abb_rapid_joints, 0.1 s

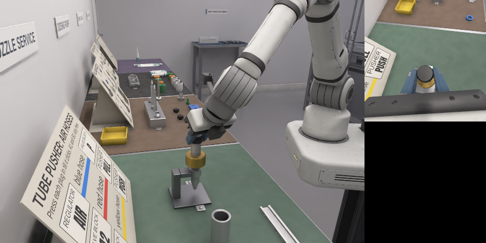R joints -52 32 98 -42 69 128, 486 317 184, 38 -52 -77, -81 -58 0, 33. Torso joints 539. Base. Camera 425 1010 508, 13 -92 -37, -99 -14 0
MoveAbsJ [-51.8,32.1,98.1,-41.6,68.9,128.2], vmax, fine, tool0;
g_MoveTo 32.5;
Set_torso [539.0];
Set_base [0.0,0.0,0.0];

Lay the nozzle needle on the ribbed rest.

MoveAbsJ [-51.8,29.5,96.5,-40.7,72.0,125.4], vmax, fine, tool0;
g_MoveTo 0.0;
